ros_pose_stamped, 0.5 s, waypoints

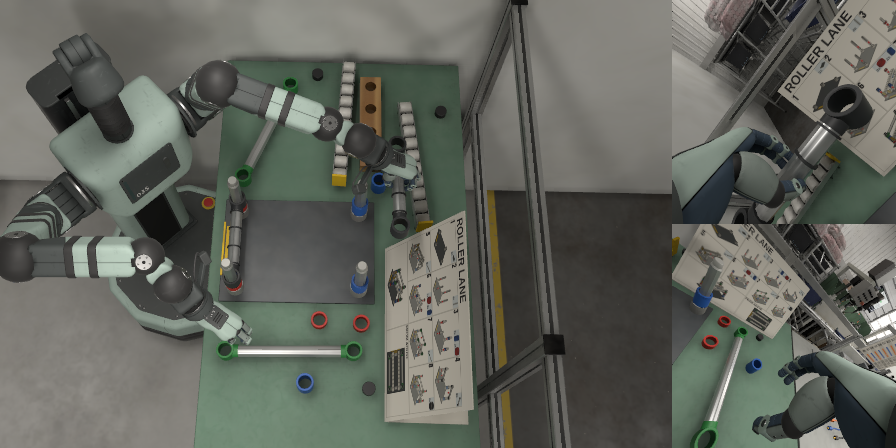R 540 -103 243, 0 0 -100, 97 26 0, 54, tips 13 6 105, 20 73 106, 5 72 106, -9 34 55. L 552 376 248, 0 1 -100, -70 -71 -1, 22, tips 13 -22 104, 20 -56 105, 5 -56 105, -9 -35 47. Base. Camera 914 -200 1656, -26 27 -93, 69 72 2
right_pose: {position: {x: 0.5405, y: -0.1034, z: 0.2425}, orientation: {x: -0.610, y: -0.792, z: -0.002, w: 0.001}}
right_gripper: {position: 0.0542}
right_thumb: {thumb_x: 0.0129, thumb_y: 0.0056, thumb_z: 0.1049}
right_index: {index_x: 0.0196, index_y: 0.0726, index_z: 0.1056}
right_middle: {middle_x: 0.0051, middle_y: 0.0721, middle_z: 0.1057}
right_ring: {ring_x: -0.0086, ring_y: 0.0341, ring_z: 0.0552}
left_pose: {position: {x: 0.5520, y: 0.3764, z: 0.2479}, orientation: {x: -0.925, y: 0.381, z: 0.000, w: 0.004}}
left_gripper: {position: 0.0218}
left_thumb: {thumb_x: 0.0127, thumb_y: -0.0216, thumb_z: 0.1045}
left_index: {index_x: 0.0198, index_y: -0.0561, index_z: 0.1055}
left_middle: {middle_x: 0.0047, middle_y: -0.0558, middle_z: 0.1053}
left_ring: {ring_x: -0.0085, ring_y: -0.0354, ring_z: 0.0469}
base: {forward: 0.0000, left: 0.0000, turn_left: 0.000}

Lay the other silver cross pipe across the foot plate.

right_pose: {position: {x: 0.5405, y: -0.1041, z: 0.2424}, orientation: {x: -0.610, y: -0.792, z: -0.002, w: 0.001}}
right_thumb: {thumb_x: 0.0130, thumb_y: 0.0057, thumb_z: 0.1049}
right_index: {index_x: 0.0195, index_y: 0.0728, index_z: 0.1056}
right_middle: {middle_x: 0.0051, middle_y: 0.0723, middle_z: 0.1057}
right_ring: {ring_x: -0.0085, ring_y: 0.0338, ring_z: 0.0545}
left_pose: {position: {x: 0.5479, y: 0.2690, z: 0.2312}, orientation: {x: -0.924, y: 0.382, z: 0.001, w: 0.002}}
left_gripper: {position: 0.0070}
left_thumb: {thumb_x: 0.0147, thumb_y: -0.0442, thumb_z: 0.0966}
left_index: {index_x: 0.0179, index_y: -0.0435, index_z: 0.1015}
left_middle: {middle_x: 0.0044, middle_y: -0.0444, middle_z: 0.1009}
left_ring: {ring_x: -0.0085, ring_y: -0.0354, ring_z: 0.0468}
base: {forward: 0.0000, left: -0.0001, turn_left: 0.000}
